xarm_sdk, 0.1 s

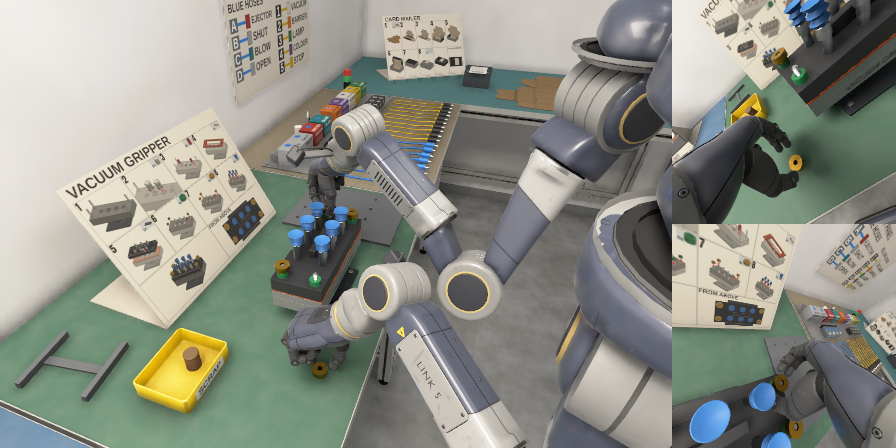R 511 -273 936, 0 0 -100, 74 -67 0, 36, tips 15 22 124, 24 73 125, 7 73 126, -10 40 61, -22 41 56. L 389 14 843, 0 0 -100, -100 0 0, 36, tips 16 -21 124, 24 -72 126, 6 -73 125, -10 -40 66, -21 -39 60. Base. Camera 194 401 1411, 32 -75 -57, -92 -40 0
right.set_servo_cartesian([510.8, -273.5, 936.5, 180.0, 0.0, 47.9])
right.set_gripper_position(316)
right.move_thumb(15.3, 22.2, 124.2)
right.move_index(23.7, 72.7, 125.1)
right.move_middle(6.8, 72.9, 125.5)
right.move_ring(-9.6, 39.9, 60.9)
right.move_little(-21.8, 40.6, 55.9)
left.set_servo_cartesian([389.4, 13.5, 843.3, 180.0, -0.1, -89.9])
left.set_gripper_position(321)
left.move_thumb(15.6, -21.5, 124.3)
left.move_index(24.3, -72.3, 125.6)
left.move_middle(6.5, -73.1, 124.8)
left.move_ring(-9.7, -39.8, 66.0)
left.move_little(-21.5, -39.3, 59.5)
base.move(0.0, 0.0, 0.0)

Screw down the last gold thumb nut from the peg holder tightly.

right.set_servo_cartesian([511.3, -273.0, 936.1, 180.0, 0.1, 51.0])
right.set_gripper_position(311)
right.move_thumb(15.5, 21.8, 124.2)
right.move_index(23.3, 71.8, 125.3)
right.move_middle(5.8, 71.9, 125.5)
right.move_ring(-9.6, 39.9, 62.9)
right.move_little(-21.7, 40.5, 57.0)
left.set_servo_cartesian([389.5, 13.6, 843.3, 180.0, -0.1, -89.9])
left.set_gripper_position(324)
left.move_thumb(15.4, -21.6, 124.4)
left.move_index(24.2, -72.2, 125.6)
left.move_middle(6.5, -73.0, 124.8)
left.move_ring(-9.7, -39.8, 65.7)
left.move_little(-21.3, -39.3, 59.6)
base.move(0.1, 0.0, 0.0)
